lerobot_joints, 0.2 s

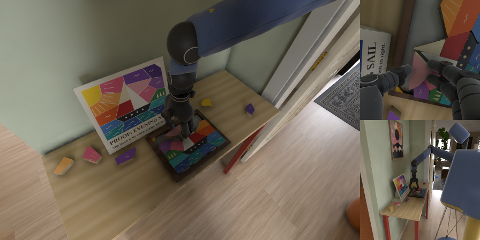R joints 108 24 -117 121 -65 5 -29, 612 -40 59, 0 1 -100, -83 -56 0, 27, tips 0 -26 176, 15 23 178, -15 24 178. Torso joints 680. Base. Camera 249 84 629, 57 -21 -80, -26 -96 7
{"j1.pos": 108.1, "j2.pos": 23.6, "j3.pos": -116.7, "j4.pos": 120.9, "j5.pos": -65.1, "j6.pos": 4.6, "j7.pos": -29.4, "grip.pos": 17, "thumb_x.pos": 0.0, "thumb_y.pos": -26.0, "thumb_z.pos": 176.3, "index_x.pos": 15.2, "index_y.pos": 22.5, "index_z.pos": 177.8, "middle_x.pos": -15.2, "middle_y.pos": 23.7, "middle_z.pos": 178.0, "t1.pos": 680.4, "forward.pos": 0.0, "left.pos": 0.0, "turn_left.pos": 0.0}

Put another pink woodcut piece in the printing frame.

{"j1.pos": 108.1, "j2.pos": 23.0, "j3.pos": -116.9, "j4.pos": 120.6, "j5.pos": -65.3, "j6.pos": 4.3, "j7.pos": -29.7, "grip.pos": 8, "thumb_x.pos": 0.0, "thumb_y.pos": -20.2, "thumb_z.pos": 174.4, "index_x.pos": 15.2, "index_y.pos": 19.1, "index_z.pos": 176.9, "middle_x.pos": -15.2, "middle_y.pos": 18.1, "middle_z.pos": 176.2, "t1.pos": 680.4, "forward.pos": 0.0, "left.pos": 0.0, "turn_left.pos": 0.0}
